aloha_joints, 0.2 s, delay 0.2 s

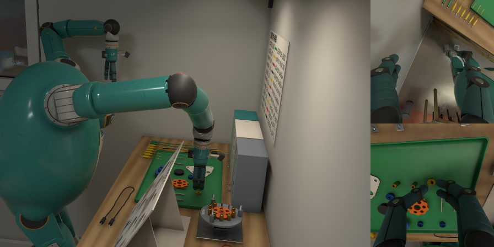R joints 110 62 -115 103 -79 54 -8, 469 -213 47, 2 3 -100, -43 -90 -3, 16, tips 0 -17 145, 12 16 146, -12 16 146. L joints 86 123 -49 132 -55 96 -53, 253 375 299, 0 0 -100, 0 -100 0, 126, tips 0 75 145, 12 -74 147, -12 -74 147. Torso joints 468. Base. Camera -51 -1385 691, 34 89 -31, 94 -34 7
[1.492, 2.148, -0.853, 2.306, -0.963, 1.673, -0.927, 1.00, 0.000, 0.075, 0.145, 0.012, -0.074, 0.147, -0.012, -0.074, 0.147, 1.915, 1.077, -2.003, 1.805, -1.373, 0.942, -0.147, 0.12, 0.000, -0.017, 0.145, 0.012, 0.016, 0.146, -0.012, 0.016, 0.146, 0.468, 0.000, 0.000, 0.000]

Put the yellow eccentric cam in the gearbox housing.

[1.492, 2.148, -0.853, 2.306, -0.963, 1.673, -0.927, 1.00, 0.000, 0.075, 0.145, 0.012, -0.074, 0.147, -0.012, -0.074, 0.147, 1.884, 1.052, -2.005, 1.780, -1.391, 0.919, -0.143, 0.12, 0.000, -0.017, 0.145, 0.012, 0.015, 0.146, -0.012, 0.016, 0.146, 0.468, 0.000, 0.000, 0.000]
